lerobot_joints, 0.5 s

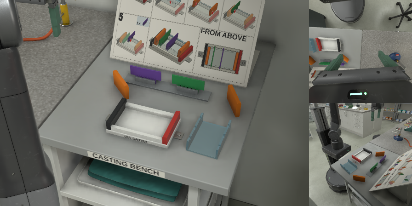R joints -31 16 69 0 95 31, 468 170 275, 0 0 -100, 0 100 0, 110. Torso joints 401. Camera -337 -301 815, 74 18 -65, 22 -98 -1
{"j1.pos": -31.0, "j2.pos": 16.4, "j3.pos": 68.9, "j4.pos": 0.0, "j5.pos": 94.8, "j6.pos": 31.0, "grip.pos": 100, "t1.pos": 401.5}

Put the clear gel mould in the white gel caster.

{"j1.pos": -22.9, "j2.pos": 14.3, "j3.pos": 76.2, "j4.pos": 0.1, "j5.pos": 89.5, "j6.pos": 24.9, "grip.pos": 100, "t1.pos": 401.5}
